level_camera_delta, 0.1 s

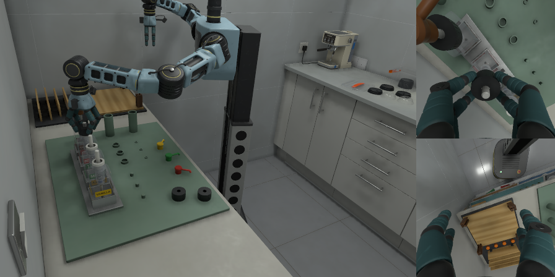R -293 388 1778, 0 100 0, 14 0 -99, 112, tips 19 -66 131, 19 66 131, -19 66 131, -19 -66 131. L -409 542 1017, 0 100 0, 98 0 -21, 29, tips 19 22 130, 19 -23 130, -19 -23 131, -19 23 131. Base. Camera 736, 3 48 88, 100 -6 0

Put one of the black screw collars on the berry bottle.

R500500500500500500500 L500508500500500500485t500493498i502511497m502512497r502487496 B500500500
